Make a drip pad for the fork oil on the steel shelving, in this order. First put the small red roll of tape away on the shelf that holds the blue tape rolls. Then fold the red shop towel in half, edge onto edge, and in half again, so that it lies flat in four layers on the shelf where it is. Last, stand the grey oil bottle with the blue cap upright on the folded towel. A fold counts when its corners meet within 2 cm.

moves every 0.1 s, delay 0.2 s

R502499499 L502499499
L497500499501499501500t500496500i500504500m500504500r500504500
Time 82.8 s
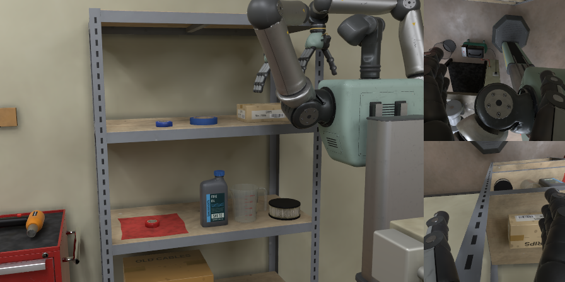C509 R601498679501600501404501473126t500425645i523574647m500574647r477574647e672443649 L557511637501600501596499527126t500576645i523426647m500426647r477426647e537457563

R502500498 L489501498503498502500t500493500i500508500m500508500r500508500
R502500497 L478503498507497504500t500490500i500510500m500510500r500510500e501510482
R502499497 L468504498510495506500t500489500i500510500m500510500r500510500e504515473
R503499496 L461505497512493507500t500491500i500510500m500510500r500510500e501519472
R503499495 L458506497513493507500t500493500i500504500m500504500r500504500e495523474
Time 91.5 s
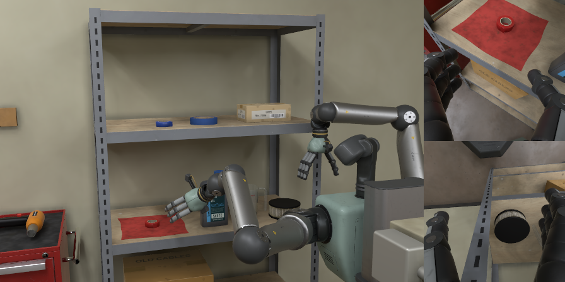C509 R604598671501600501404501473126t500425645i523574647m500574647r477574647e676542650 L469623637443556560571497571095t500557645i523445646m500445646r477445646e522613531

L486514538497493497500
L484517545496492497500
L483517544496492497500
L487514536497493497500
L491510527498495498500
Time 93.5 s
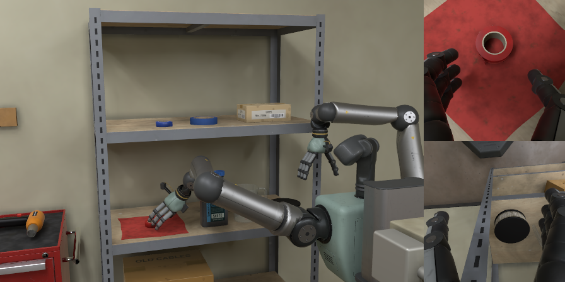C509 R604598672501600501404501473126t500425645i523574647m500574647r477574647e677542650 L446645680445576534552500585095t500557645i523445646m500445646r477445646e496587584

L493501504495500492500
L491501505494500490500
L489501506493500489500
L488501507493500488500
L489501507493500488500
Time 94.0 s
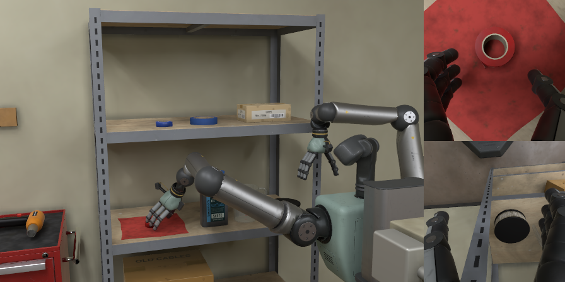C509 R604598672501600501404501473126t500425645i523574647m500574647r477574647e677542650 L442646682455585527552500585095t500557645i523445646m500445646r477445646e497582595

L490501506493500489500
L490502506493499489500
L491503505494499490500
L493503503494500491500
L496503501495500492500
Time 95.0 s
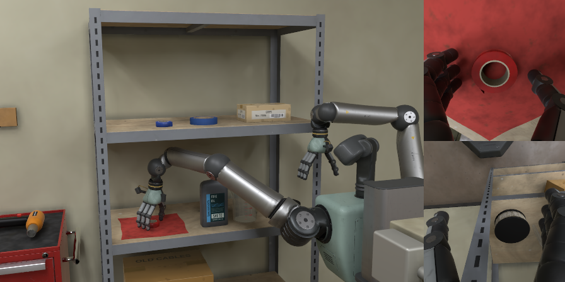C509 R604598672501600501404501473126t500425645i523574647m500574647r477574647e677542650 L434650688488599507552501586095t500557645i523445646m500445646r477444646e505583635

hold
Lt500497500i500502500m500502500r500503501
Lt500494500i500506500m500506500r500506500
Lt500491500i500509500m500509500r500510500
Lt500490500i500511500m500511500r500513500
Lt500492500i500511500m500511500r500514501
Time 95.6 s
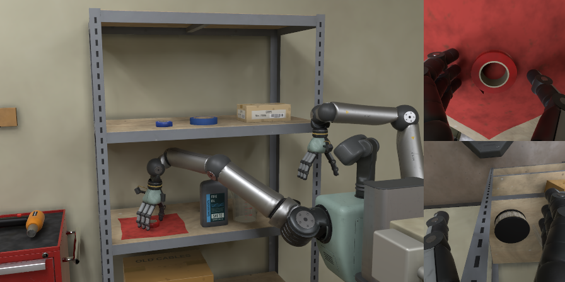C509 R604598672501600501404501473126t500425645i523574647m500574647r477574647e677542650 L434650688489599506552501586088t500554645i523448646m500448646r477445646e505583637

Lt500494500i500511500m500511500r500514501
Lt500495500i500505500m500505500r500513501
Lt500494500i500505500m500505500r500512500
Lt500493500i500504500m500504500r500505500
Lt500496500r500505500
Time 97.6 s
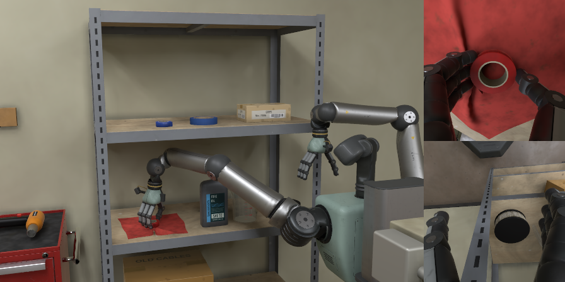C509 R604598672501600501404501473126t500425645i523574647m500574647r477574647e677542650 L434650688489599506552501585055t500535644i523469646m500462646r477468645e505583637

Lt500491499i500506500m500511500r500500501
Lt500493499i500505500m500510499r500499501
Lt500495500i500504500m500509500r500498501
Lt500496499i500503499m500508499
Lt500497500r500497501
Li500502500m500507500
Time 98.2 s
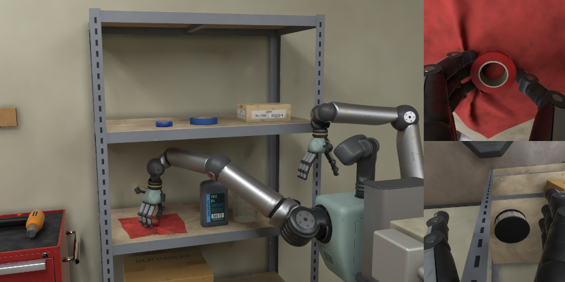C509 R604598672501600501404501473126t500425645i523574647m500574647r477574647e677542650 L434650688489599506552501585057t500537645i523469647m500463647r477469646e505583637

Lt500497500i500501500r500496501
Lm500505500
Lt500497500m500505499
hold
L502500497502500503500
L503496496504500506500
L505492495506500508500t500495500m500506500
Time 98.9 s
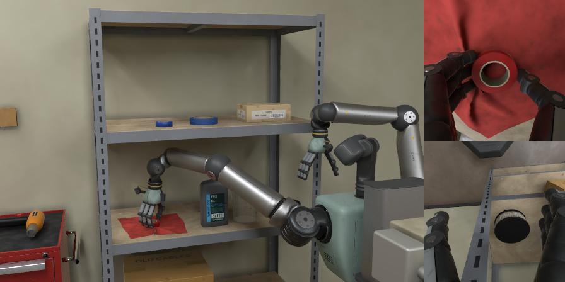C509 R604598672501600501404501473126t500425645i523574647m500574647r477574647e677542650 L434650688487599507552501585057t500539645i523470647m500464647r477468646e505582635

L507490495507500511500t500494499i500502500m500506499r500499500
L512491494508500514500t500493499m500507499
L515493492509500515500
L516494492510501515500t500494499
L516495492509501515500t500495499m500506499
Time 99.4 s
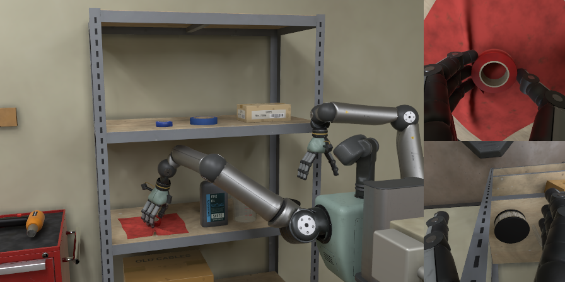C509 R604598672501600501404501473126t500425645i523574647m500574647r477574647e677542650 L437647685469593518551501586057t500538645i523470647m500463647r477466646e500578612

L516495490509501515500t500496499r500499500
L516493487509501514500i500501499
L515490482508503511500e498522458
L513488477506505507500t500495499e507510459
L512487475505506505500t500493499i500503500m500507499r500501500e515500458
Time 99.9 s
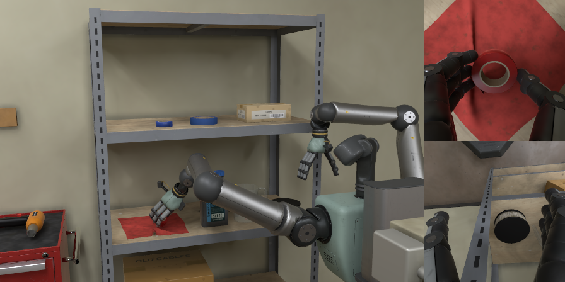C509 R604598672501600501404501473126t500425645i523574647m500574647r477574647e677542650 L445643678445576536554499584057t500538645i523470646m500464647r477465646e496590580

L512485471504507504500t500492499m500508499r500502500e524493455
L513483465504508503500e529497449
L514481460505509503500t500493499m500507499r500501500e533505445
L514479456505511503500t500494500i500502500
L515479454505512503500t500495500m500506500r500499500
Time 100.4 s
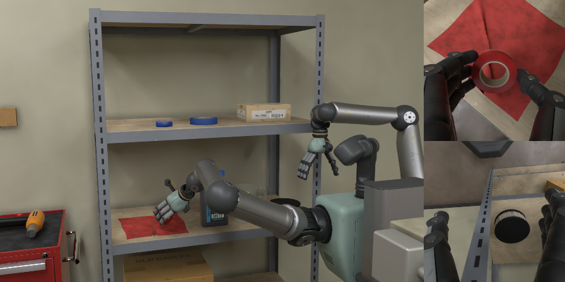C509 R604598672501600501404501473126t500425645i523574647m500574647r477574647e677542650 L452635661446567550566497575057t500538645i523470647m500464647r477466646e509590553

L515478455506512503500t500496500i500501500e541527451
L513480460505510503500e528538463
L510484469503508502500m500506499r500499500e514538476
L507490480502505501500e505528488
L503495491501502500500r500499500e502513495
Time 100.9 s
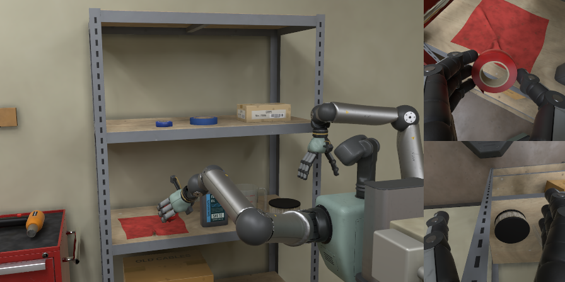C509 R604598671501600501404501473126t500425645i523574647m500574647r477574647e676542650 L459624639454559566579494560057t500538645i523470647m500463647r477466646e527606530

Le499503500
hold
Lt500495499
Li500502499
hold
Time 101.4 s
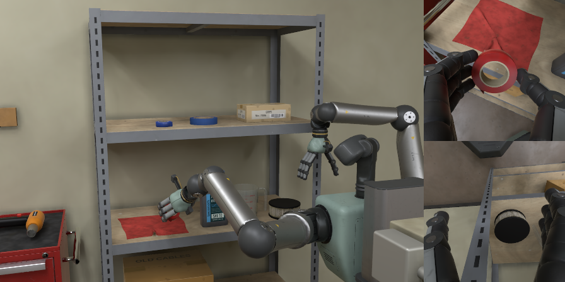C509 R604598672501600501404501473126t500425645i523574647m500574647r477574647e676542650 L459624637455558568581494559057t500538645i523470647m500463647r477465646e527609529

L501498500
L500498500t500494499m500507499r500501500
Lt500493499i500502500
hold
Lt500494499
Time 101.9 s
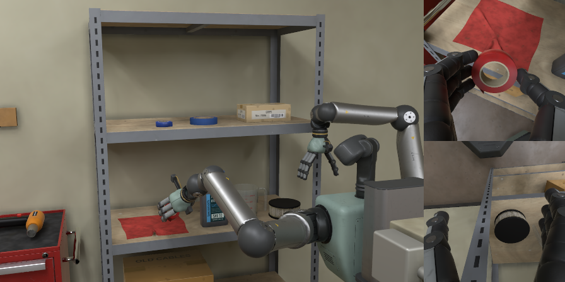C509 R604598672501600501404501473126t500425645i523574647m500574647r477574647e676542650 L459623637455558568581494559057t500538645i523470646m500464647r477465646e527609529

Lt500495500
R502498499 L502498499m500506499
R502495499e500495500 L502494499e500496500
R501491499e500491501 L501490499e500491500
R501487500e499487501 L501487500e500487500
R501484500e499484501 L501483500e500484500
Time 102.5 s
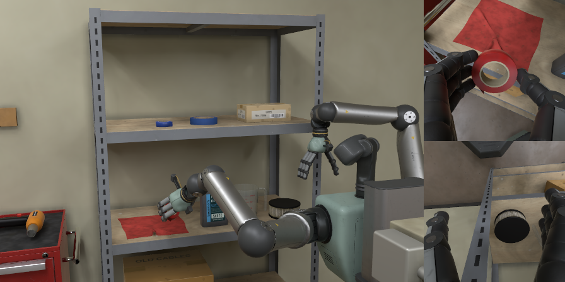C509 R604597671501600501404501473126t500425645i523574647m500574647r477574647e677540650 L459622637455558568581494559057t500538645i523470647m500464647r477466646e527607529

R502480500e499481500 L502479500e500480500
R502477499e497479496 L502476499e500478500
R501473499e495478492 L502473499e500477501
R501474500e497478495 L501473499e499477501
R501476499e499479499 L501475500e499478501
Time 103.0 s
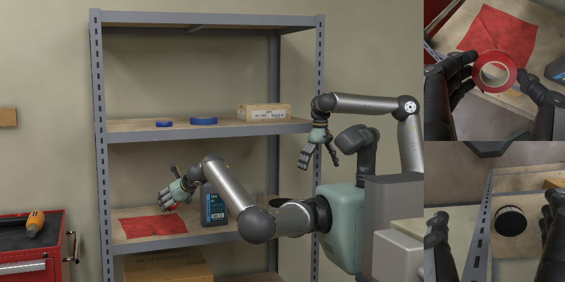C509 R604586671501600501404501473126t500425645i523574647m500574647r477574647e676529648 L459611637455558568580494559057t500538645i523470647m500464647r477466646e527596529

R502478500e499479500 L501477500e500478500
R502478500e499479500 L502478500e500479500
R502478499e499479500 L502477499e500479500
R501476499e499478500 L501476499e500477500
R501477499e499479500 L501477499e500478500
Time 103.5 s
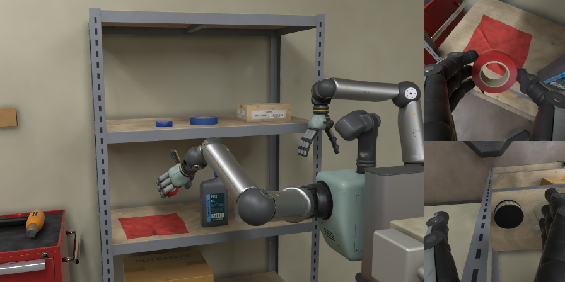C509 R604573672500600501404501473126t500425645i523574647m500574647r477574647e676517647 L459598637455558568581494559057t500538645i523470647m500464647r477466646e527583529

R501478499e499479500 L502477500r500499500e500478500
R502477500e499479500 L502476500e500478500
R502476500e499478500 L501476499e500478500
R502477499e499478500 L501476499e500478500
R501477499e499479500 L502476500e500478500
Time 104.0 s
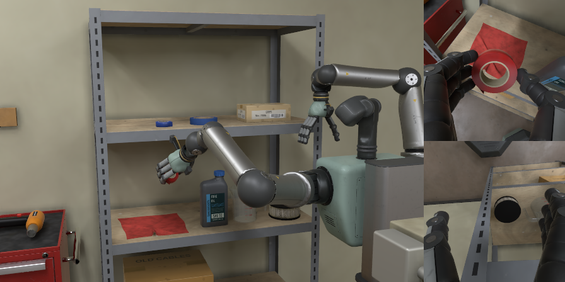C509 R604562672500600501404501473126t500425645i523574647m500574647r477574647e676507648 L459587637455558568581494559057t500538645i523470647m500464647r477465646e527573529

R501477499e499478500 L502476500t500494499e500477500
R502478500e499479500 L502478499r500501500e500479500
R502477500e499478500 L501477499e500478500
R502478499e499479500 L501478500e500479500
R502478499e499479500 L502477500t500495499e500479500
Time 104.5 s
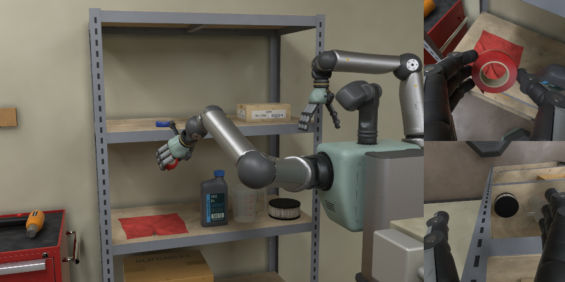C509 R604548672500600501404501473126t500425645i523574647m500574647r477574647e676492648 L459573637455558568581494559057t500538645i523470647m500463647r477465646e527558529

R501477499e499479500 L502476500e500478500
R501477500e499479500 L502477499r500499500e500478500
R502477500e499479500 L501476499t500496500e500478500
R502478499e499479500 L501477499e500479500
R502478499e498479499 L502477500t500495500e500479500
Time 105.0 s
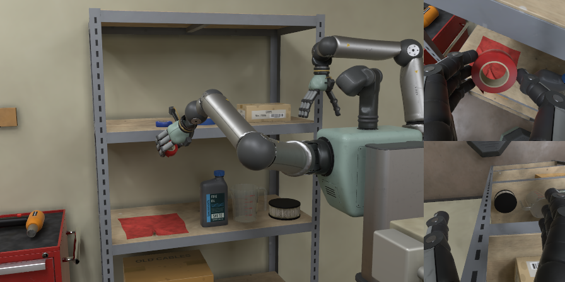C509 R604537672500600501404501473126t500425645i523574647m500574647r477574647e676482648 L459562637455558568581494559057t500538645i523470647m500463647r477466646e527548529

R502479499e498479499 L502478500t500493499m500507499r500501500e500479500
R501480499e500479501 L502479499e500480500
R501483500e502480508 L502482499e500481499
R502488500e501485508 L502487499t500494499e500486499
R503492500e500492502 L501491500t500495499m500506499e500492500
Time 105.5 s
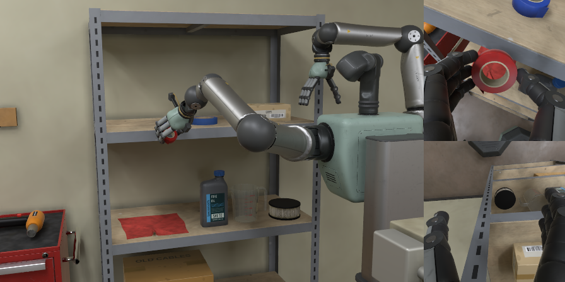C509 R604524671501600501404501473126t500425645i523574647m500574647r477574647e676468649 L459549637455558568581494559057t500538645i523470647m500463647r477466646e527534529

R502495499e499497498 Lt500496500m500506500r500499500
Li500501500
hold
Lt500494499i500502500
Lm500506499
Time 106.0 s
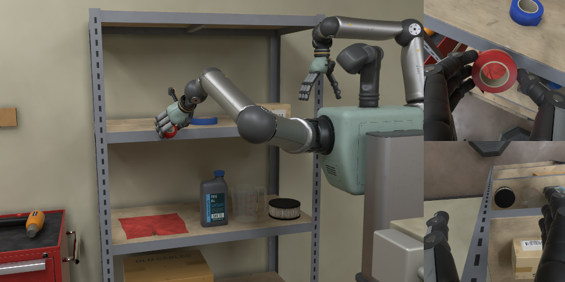C509 R604522672501600501404501473126t500425645i523574647m500574647r477574647e677465650 L459547637455558568581494559057t500538645i523470647m500464647r477465646e527532529

hold
L499496503499498500500t500495499
L493494508498496499500t500496499
L485490515496492498500
L479486521494488497500
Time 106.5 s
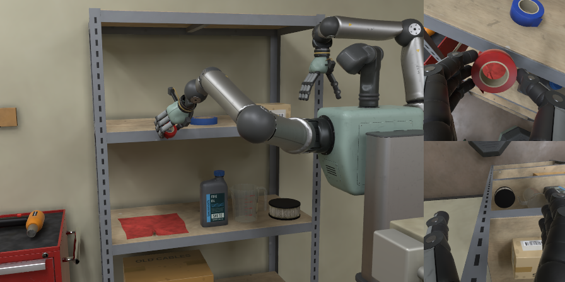C509 R604522671501600501404501473126t500425645i523574647m500574647r477574647e677465650 L458546638454559567580494560057t500538645i523470647m500463647r477465646e526531529

L477485525493487496500t500495499
L477485525493487496500t500494499r500501500e470469547
L478486523494487496500t500494500i500502499
L479488520494489496500
L480489518493490495500
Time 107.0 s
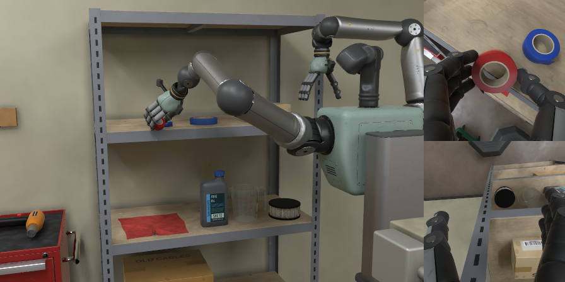C509 R604522672501600501404501473126t500425645i523574647m500574647r477574647e677466649 L445540650446569548564497577057t500538645i523470647m500464647r477465646e510511554

L480493516492492493500
L480498515491495489500t500495499e500467555
L482503513492498487500e500474556
L483505511492500487500r500499500e501480560
L485506508492500487500e503485563
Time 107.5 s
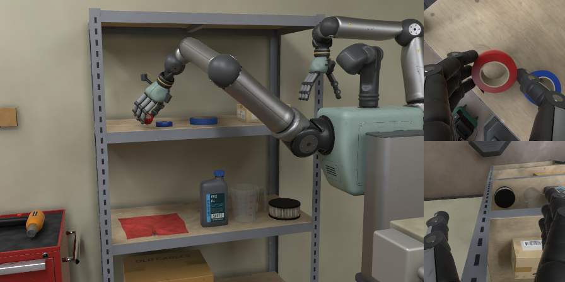C509 R604522671501600501404501473126t500425645i523574647m500574647r477574647e677465650 L435537659451582530552500585057t500538645i523470646m500464647r477466646e509495577

L487505506493500488500e503493565
L491504504494500490500t500494499r500501500e502501562
L495505502495500491500m500507499e501506555
L497505501495499492500e500512551
L497505500495499492500e497520549
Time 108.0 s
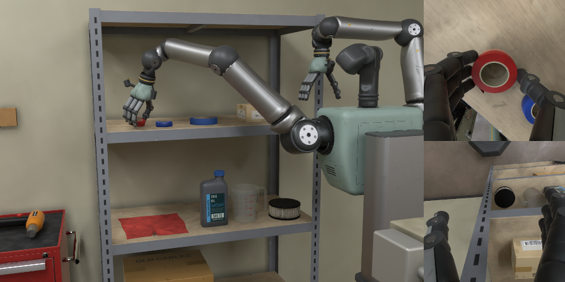C509 R604522672501600501404501473126t500425645i523574647m500574647r477574647e677466649 L427541664472595517553500585057t500538645i523470646m500464647r477465646e511489611

L497505500496499492500m500506499e493526543
L497505500496500493500t500495500r500499500e490530535
L499503500e492523522
L501502500e495512508
Le498504501
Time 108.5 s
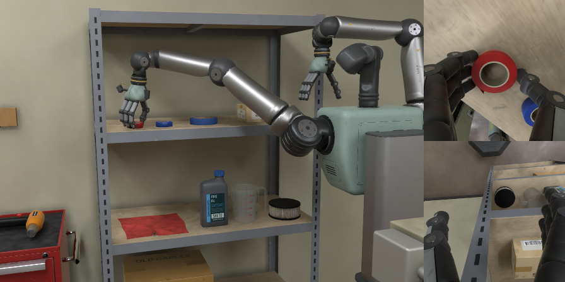C509 R604521672501600501404501473126t500425645i523574647m500574647r477574647e677465650 L425543665486599508552501585057t500538645i523470646m500463647r477467646e509499634

L502502498501500499500t500493499m500507499r500500501
hold
hold
Lt500494500m500506500
Lt500497500i500501500m500503500
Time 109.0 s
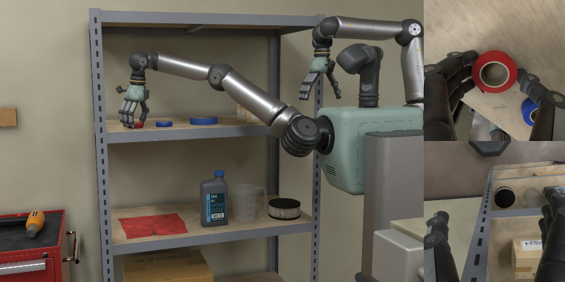C509 R604521671501600501404501473126t500425645i523574647m500574647r477574647e677465649 L425543666488599507553501585057t500538645i523470646m500464647r477466646e508502637

Lt500501500i500499500m500500499r500500499
Lm500499500r500499500
Lt500501500i500499500
Lt500501500i500499500m500499500r500498501
Lt500502500i500498500m500498500r500497501
Lt500506500i500493500m500495500r500492501
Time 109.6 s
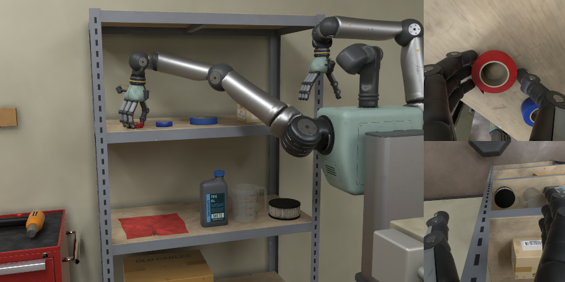C509 R604522672501600501404501473126t500425645i523574647m500574647r477574647e677465650 L425544666488599507553501585060t500539645i523469646m500462647r477465645e508502637

Lt500509500i500487500m500492500r500487501
Lt500511500i500485500m500490500r500481501
Lt500507500m500494500r500480501
Li500494500r500483500
Lr500488499
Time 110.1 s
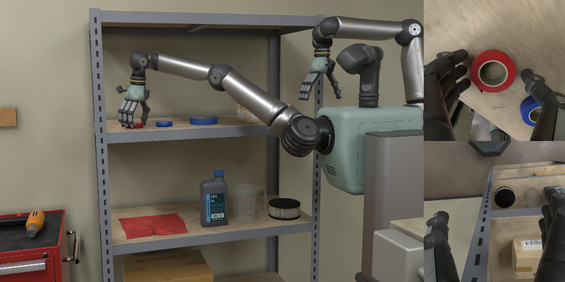C509 R604522672501600501404501473126t500425645i523574647m500574647r477574647e677465649 L425543666488599507553501585078t500548645i523455647m500453647r477455646e508502637

hold
Lr500497500
Lr500500501
Lr500502501
L501501497502500502500r500503501e500494492
L504499496504500504500r500505501e502485481
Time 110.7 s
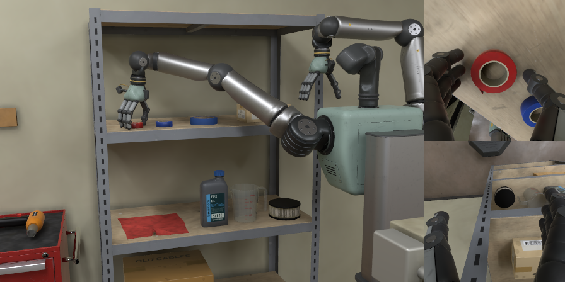C509 R604521672501600501404501473126t500425645i523574647m500574647r477574647e677465649 L425544666487599507553501585081t500550645i523452647m500452647r477443646e508502637

L507498495505500506500r500506501e502479466
L509497494505500508500r500507501e501477450
L511495494506500509500r500507501e499480440
L511493495506500509500r500507501e500487441
L512492495507500510500r500505500e502491442
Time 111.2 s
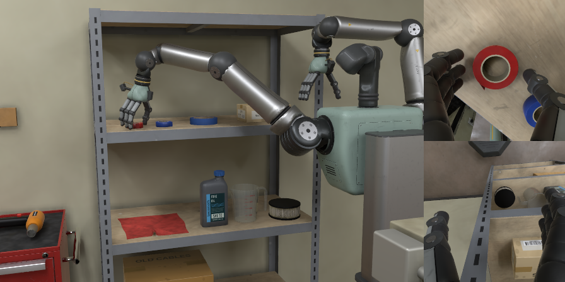C509 R604522672501600501404501473126t500425645i523574647m500574647r477574647e677465649 L427543664475596514552501585081t500550645i523452647m500452647r477449647e510491616

L514493495507501512500r500501500e503497441
L518493491508501513500r500499499
L522492488509500514500
L526492485510501515500
L528493483510503515500r500499500e502528439
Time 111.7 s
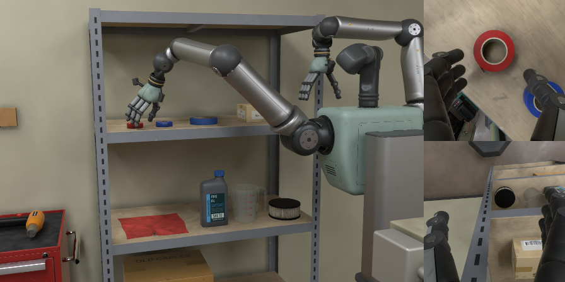C509 R604522672501600501404501473126t500425645i523574647m500574647r477574647e677465650 L434539660455585527552501585082t500551645i523452647m500452647r477452647e511491581

L530495482510506513500e501536443
L531497481508508509500e505537450
L532499480507510507500e510538452
L534499479507512507500e516539453
L535499478508513507500e522541453
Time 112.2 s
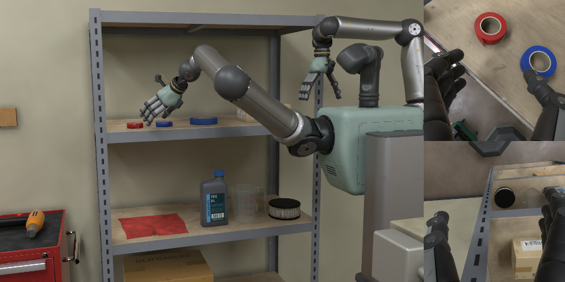C509 R604522671501600501404501473126t500425645i523574647m500574647r477574647e677466650 L449537650443567547562498579082t500551645i523452647m500452647r477451647e514510550

L535499478508513507500
L533499478508513506500
L527500483506510505500e517544475
L519500489504507503500e505537488
L509500495502504501500e499523496
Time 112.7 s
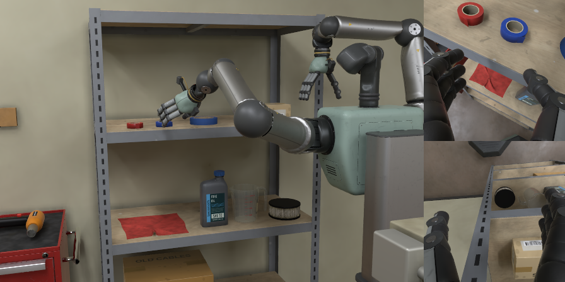C509 R604521671501600501404501473126t500425645i523574647m500574647r477574647e677466650 L466537639448551568578497562082t500551645i523452647m500452647r477451647e526533529

Le500506499
L501500501499500500500
L502499500
hold
R502501499e499502498 L502500499
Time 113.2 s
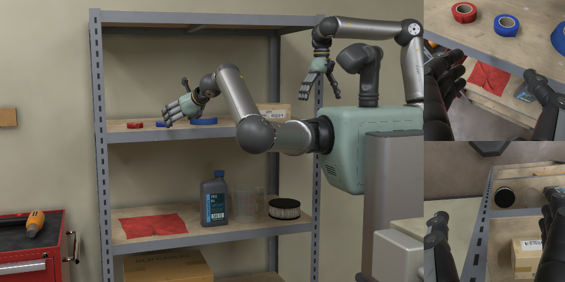C509 R604522672501600501404501473126t500425645i523574647m500574647r477574647e676465650 L468537638449550570580498560082t500551645i523452647m500452647r477451647e527538528

R501505499e499506498 L501504499e499507500
R501509499e499510499 L501508499e499511500
R502512500e499513499 L502511500e500514500
R502515500e499516499 L502514500e500517500
R502518500e499519500 L502518500e500520500
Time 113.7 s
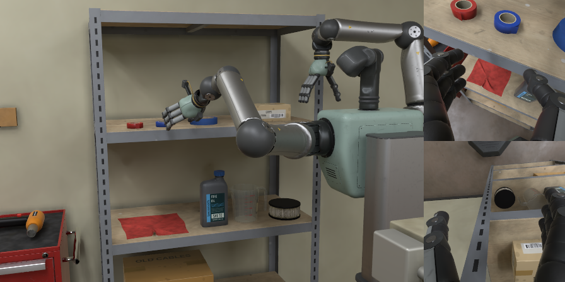C509 R604525671501600501404501473126t500425645i523574647m500574647r477574647e677469650 L468541638449550570580498560082t500551645i523452647m500452647r477451647e526542528

R502521499e500520504 L502521499e501522499
R502525499e502522510 L502524499e501523499
R502524500e501522507 L501522500e501522499
R502521500e499521502 L501520500e500521500
R501519499e498520499 L501519499e500520500
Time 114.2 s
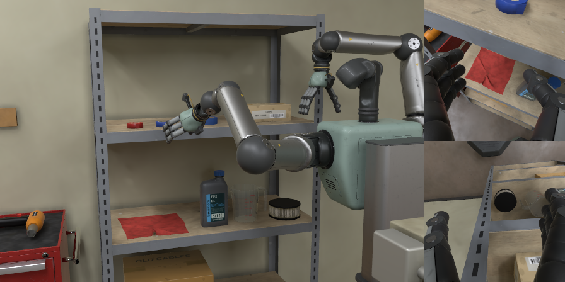C509 R604538672501600501404501473126t500425645i523574647m500574647r477574647e678480653 L468553638449550570580498560082t500551645i523452647m500452647r477451647e527554527

R501519499e498520499 L502519499e500521500
R502518499e498520497 L502517499e500520500
R502518499e499520498 L501517499e500520500
R502521499e499521500 L501520500e500521500
R502520500e499520499 L502519500e500520500
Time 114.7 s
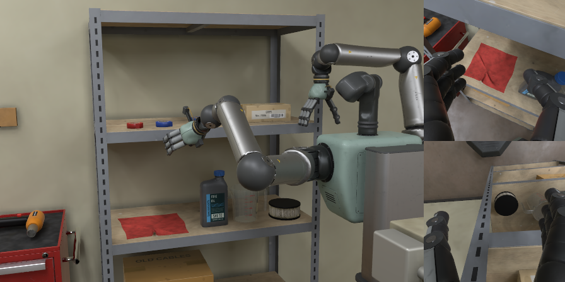C509 R604547672501600501404501473126t500425645i523574647m500574647r477574647e677489653 L468563638449550570580498560082t500551645i523452647m500452647r477451647e527563527

R501520500e499520500 L502519500e500521500
R501520499e499520500 L502519499e500521500
R502518499e499519499 L501518499e500520500
R502518499e499519499 L501518499e501519500
R502519499e499520499 L502518500e500520500
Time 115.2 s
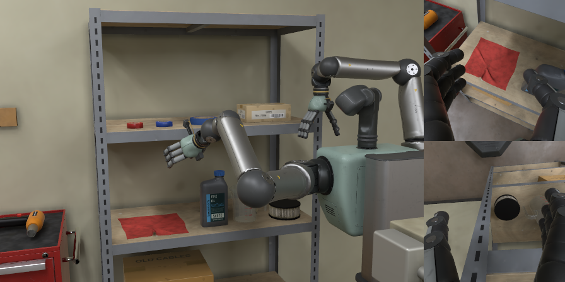C509 R604560672501600501404501473126t500425645i523574647m500574647r477574647e678502653 L468575638449550570580498560082t500551645i523452647m500452647r477451647e527576528

R502519500e498520498 L502517500e500520500
R501520500e499521500 L501519500e500521500
R501520499e499520500 L501519499e500521500
R502519499e499520499 L502519499e500521500
R502518500e498520498 L502518500e500520500
